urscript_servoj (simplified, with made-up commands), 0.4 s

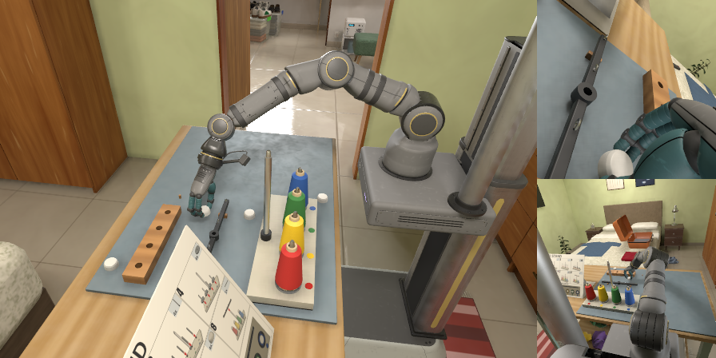R joints 5 61 30 65 9 38 -65, 599 215 50, 0 0 -100, 41 91 0, 23, tips 13 21 104, 18 56 105, 4 57 105. Torso joints 530. Base. Camera 373 889 662, 7 -80 -59, -99 -11 3
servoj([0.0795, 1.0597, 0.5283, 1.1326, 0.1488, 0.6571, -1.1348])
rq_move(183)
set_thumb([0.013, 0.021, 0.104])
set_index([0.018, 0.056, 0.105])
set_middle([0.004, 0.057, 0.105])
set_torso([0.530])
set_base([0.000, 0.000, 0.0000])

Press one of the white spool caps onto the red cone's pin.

servoj([0.0056, 0.7352, 0.4266, 1.2201, 0.1597, 0.7126, -0.7680])
rq_move(231)
set_thumb([0.014, 0.036, 0.100])
set_index([0.017, 0.049, 0.103])
set_middle([0.004, 0.051, 0.103])
set_base([0.000, 0.000, 0.0001])
